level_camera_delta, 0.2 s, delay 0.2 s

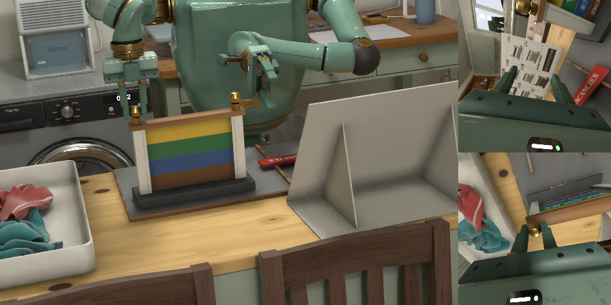R -230 470 1530, -1 100 0, 97 1 23, 25. L 64 493 1691, 24 31 -92, -8 95 30, 69. Camera 1550, -2 35 94, 100 7 0

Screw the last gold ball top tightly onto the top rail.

R500500500500500500514 L500500500
